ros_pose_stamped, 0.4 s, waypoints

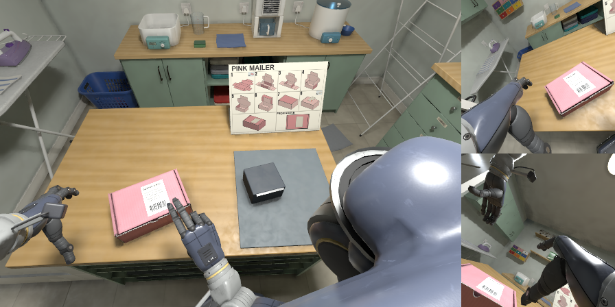R 337 -42 1052, 93 3 -38, 38 2 93, 96, tips 15 -12 123, 23 101 126, 7 106 126, -10 40 66, -21 39 59. L 434 168 1097, -7 -11 -99, -99 14 6, 96, tips 15 36 106, 21 -130 107, 3 -130 108, -13 -131 105, -30 -123 86. Base. Head -32 52. Camera 95 -39 1591, 52 -33 -79, -53 -85 0
right_pose: {position: {x: 0.3366, y: -0.0421, z: 1.0519}, orientation: {x: 0.575, y: 0.598, z: 0.402, w: 0.388}}
right_gripper: {position: 0.0960}
right_thumb: {thumb_x: 0.0148, thumb_y: -0.0122, thumb_z: 0.1230}
right_index: {index_x: 0.0233, index_y: 0.1015, index_z: 0.1256}
right_middle: {middle_x: 0.0066, middle_y: 0.1062, middle_z: 0.1255}
right_ring: {ring_x: -0.0098, ring_y: 0.0402, ring_z: 0.0656}
right_little: {little_x: -0.0215, little_y: 0.0391, little_z: 0.0592}
left_pose: {position: {x: 0.4336, y: 0.1682, z: 1.0975}, orientation: {x: 0.657, y: -0.751, z: 0.020, w: 0.065}}
left_gripper: {position: 0.0960}
left_thumb: {thumb_x: 0.0149, thumb_y: 0.0365, thumb_z: 0.1061}
left_index: {index_x: 0.0211, index_y: -0.1297, index_z: 0.1070}
left_middle: {middle_x: 0.0035, middle_y: -0.1300, middle_z: 0.1076}
left_ring: {ring_x: -0.0130, ring_y: -0.1310, ring_z: 0.1047}
left_little: {little_x: -0.0298, little_y: -0.1225, little_z: 0.0864}
base: {forward: 0.0000, left: 0.0000, turn_left: 0.000}
head: {pan: -0.560, tilt: 0.906}

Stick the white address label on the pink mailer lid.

finished: true
